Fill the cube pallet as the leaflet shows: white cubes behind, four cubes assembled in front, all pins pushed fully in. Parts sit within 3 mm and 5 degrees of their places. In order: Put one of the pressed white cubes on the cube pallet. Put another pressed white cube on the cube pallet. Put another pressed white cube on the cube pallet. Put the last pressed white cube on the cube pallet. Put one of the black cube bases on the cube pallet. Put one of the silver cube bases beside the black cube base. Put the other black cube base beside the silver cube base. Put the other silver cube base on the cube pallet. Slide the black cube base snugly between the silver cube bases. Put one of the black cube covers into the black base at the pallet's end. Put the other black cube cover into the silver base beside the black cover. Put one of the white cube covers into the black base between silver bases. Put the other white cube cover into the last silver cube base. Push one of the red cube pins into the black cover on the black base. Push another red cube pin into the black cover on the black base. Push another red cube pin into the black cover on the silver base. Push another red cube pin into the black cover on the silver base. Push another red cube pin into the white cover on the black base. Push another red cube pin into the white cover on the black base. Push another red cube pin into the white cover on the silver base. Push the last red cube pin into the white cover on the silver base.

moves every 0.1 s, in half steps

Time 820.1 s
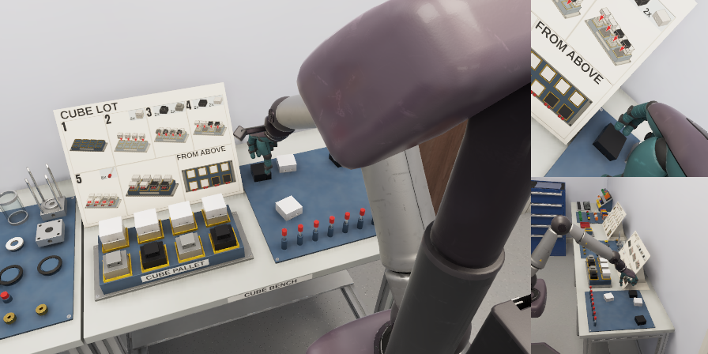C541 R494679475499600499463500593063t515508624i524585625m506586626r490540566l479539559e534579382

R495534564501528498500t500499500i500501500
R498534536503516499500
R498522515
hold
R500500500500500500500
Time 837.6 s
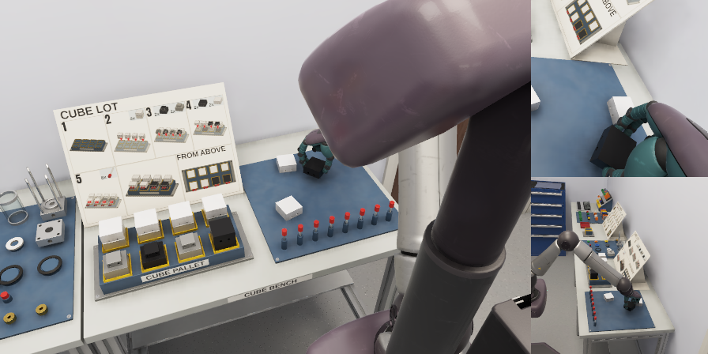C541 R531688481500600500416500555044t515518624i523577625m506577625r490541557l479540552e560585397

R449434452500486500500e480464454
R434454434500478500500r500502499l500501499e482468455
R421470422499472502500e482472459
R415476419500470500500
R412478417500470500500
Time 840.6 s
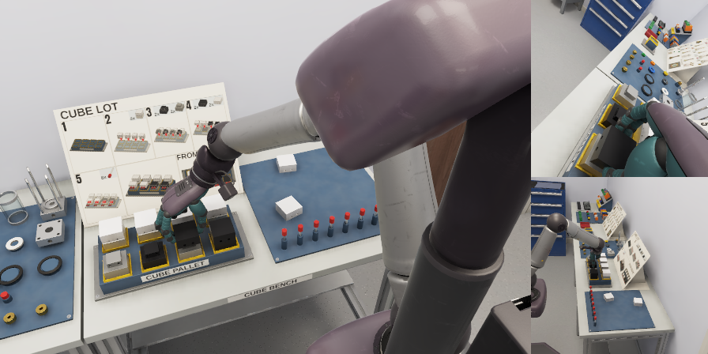C541 R453675408500600501405500469044t515518624i524577625m506577625r490543556l478542551e538575376

R503524499
R503526499t501524495i499488498m500488497
R503518499t500508499i500496500m500496499
Rt500499500i500501500m500501500
Rt500497500i500503500m500503500
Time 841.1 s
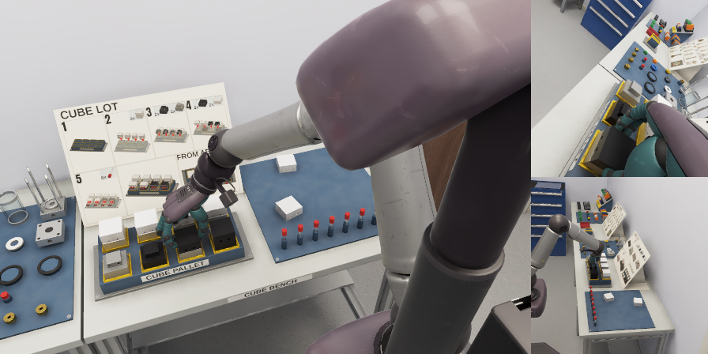C541 R453679408500600501405500469048t514516624i524578625m506579625r490543556l478542551e537576378

Rt500496500i500505500m500505500
Rt501492500i500508500m500508500r500498504l500498504
Rt501494500i500504500m500504500r500499504l500499503
Rt500497500i500501500m500501500r500498507l501498505
Rt500501500m500498500r500499504l501500503
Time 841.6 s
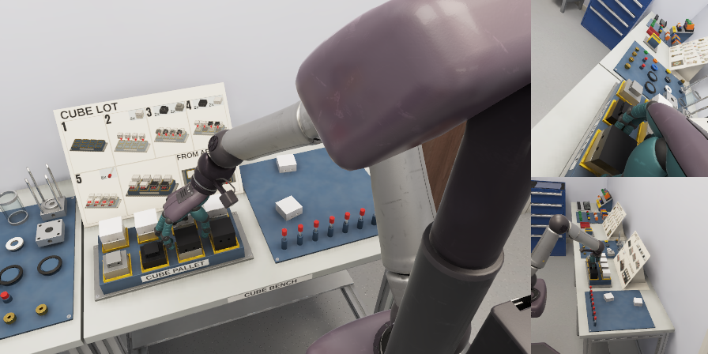C541 R453679408500600501405500469061t515509624i524584625m506585625r490541562l478540555e537576379

Rt500501500i500499500r500500503l500500503
Rr500500502l500500502
Rr500500502
Rr500500502l500500501
Rr500500502l500500501
R504494498
R504474498
R506452501
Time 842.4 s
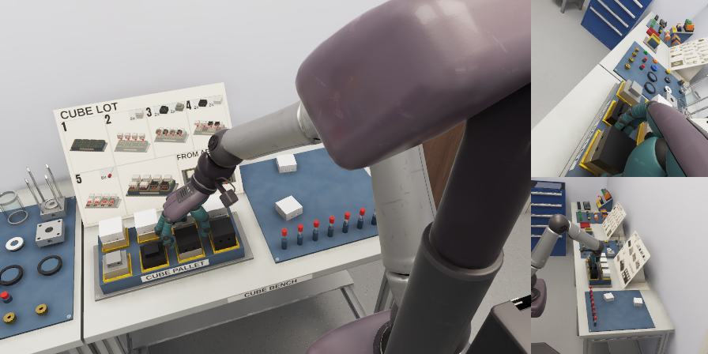C541 R453678408500600500405500469059t515510624i524584625m506583625r490541566l478540559e538576378

R519436511500498500500l501499501
R539436525500496500500m500501500
R562458541500494500500
R581484552500492500500t500499500i500501500
R598504562498488499500
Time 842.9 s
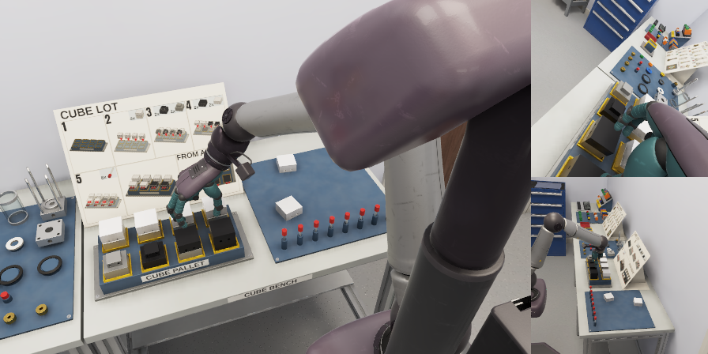C541 R463667415500600501406500465059t515510624i524584625m506584625r490541566l479539560e544573375

R610514570498486499500m500501500
R615516576498486499500t500499500i500501500e527512534
R617518577500486500500t500499500i500501500m500502500e526514536
R618518575500486500500t500499500m500501500
R618518575500486500500t500498500i500501500m500501500
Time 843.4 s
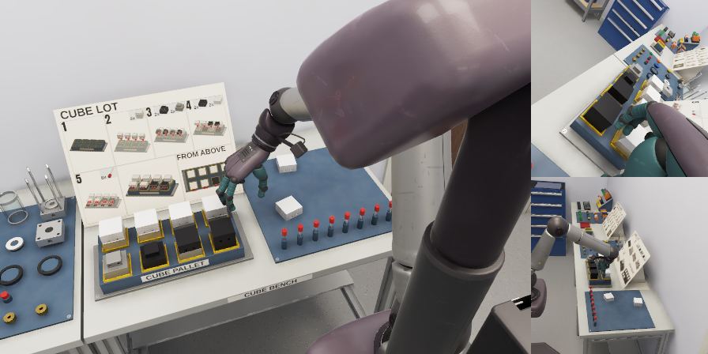C541 R488671432499600500411500455062t515509624i524585625m506586625r490541566l479539560e551575382

R613518572498486499500t500499500
R601518565498488499500t500499500
R581530552500490500500
R561544538500494500500
R538554522501496498500
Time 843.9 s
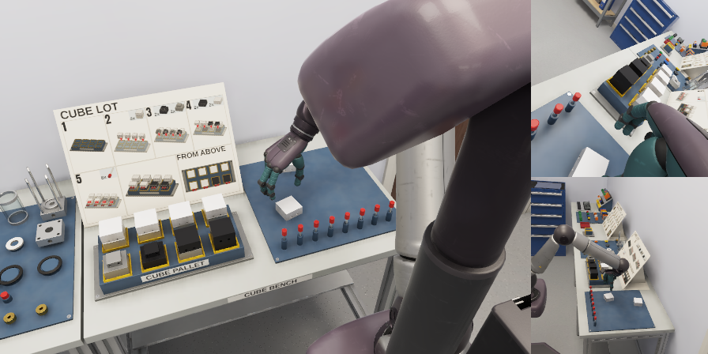C541 R509677446499600499415499448064t515507624i524586625m506586625r490541566l479539560e557582392

R519550511
R506534501
hold
hold
hold
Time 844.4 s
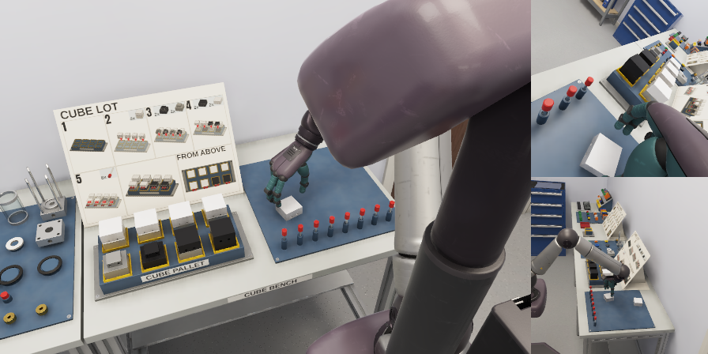C541 R512685447500600500415500447064t515507624i524586625m506586625r490541566l479539560e557584396

R500520500
R500542500
R500556500
R501550498
R501532498
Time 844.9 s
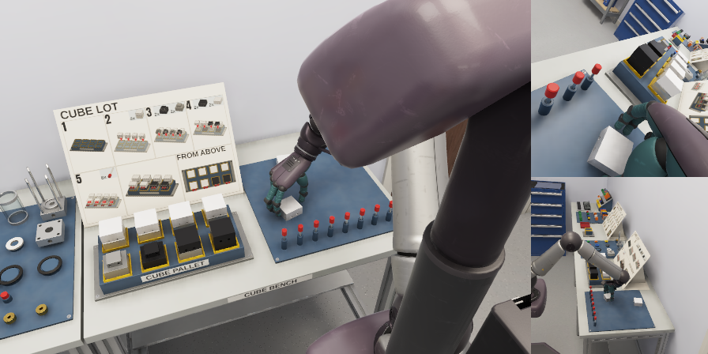C541 R511694447500600500415500447064t515507624i524586625m506586625r490541566l479539560e557588400

hold
hold
Rt500506500i500494500m500494500
Rt500512500i500488500m500488500
Rt500512500i500488500m500488500
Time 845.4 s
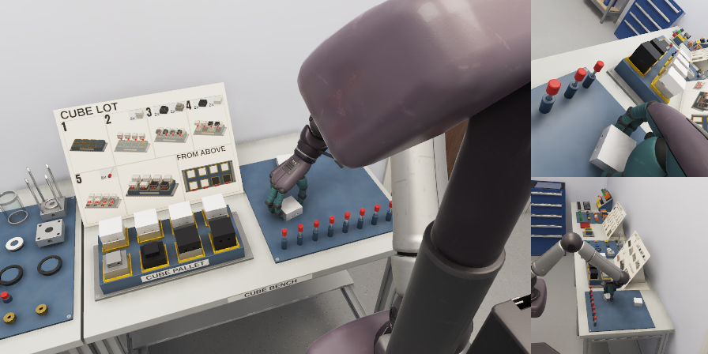C541 R511695447500600500415500447048t515515625i524578626m506578625r490541566l479539560e557589401

Rt500501500i500499500m500499500
Rt501508499i499498499m500498499r500500499l500500499
Rt502521496i499492498m500493497r500500497l500500497
Rt502531492i498485497m500486496l501500497
Rt502529493r500500497
Rt502530492i499482497m499484496r500500497l501501497
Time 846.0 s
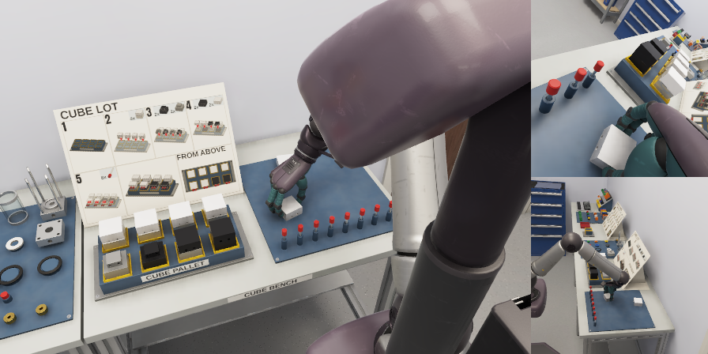C541 R511695447500600500415500447044t515518624i523577625m507577625r490541563l479539557e557589401

Rt502530492
Rr500500497l500500498
Ri498484497r500500497l500500498
hold
Rt503532491r500501497l500501498
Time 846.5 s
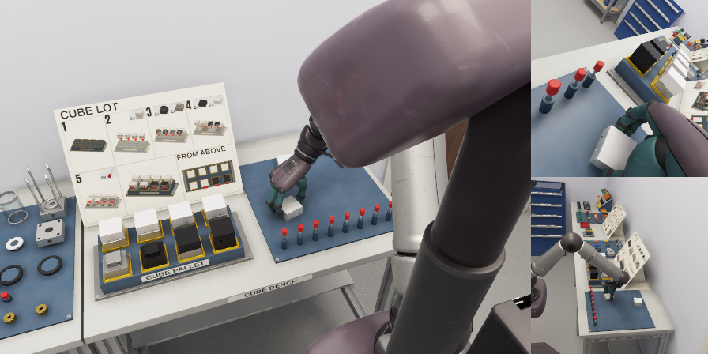C541 R511695447500600500415500447044t515517624i524576625m506576625r490540559l479540553e557589401

R501494498
R501472498e494488487
R499444497r499501499l500501499
R492418493
R480404486
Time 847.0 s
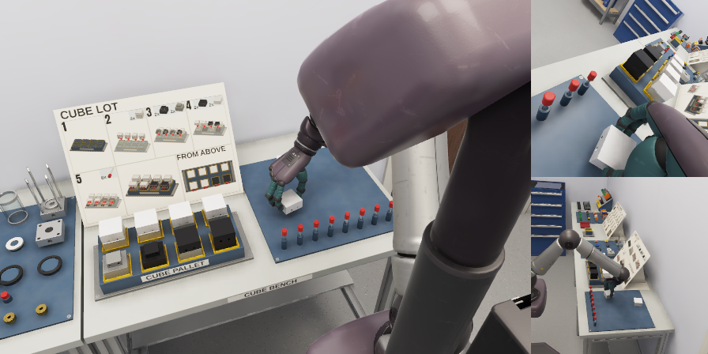C541 R511687447500600500415500447044t515517624i524576625m506576625r490542557l478541551e557585397

R456410472500504500500
R430424457500506500500
R408448444500510500500
R395466437500510500500
R390478434500512500500
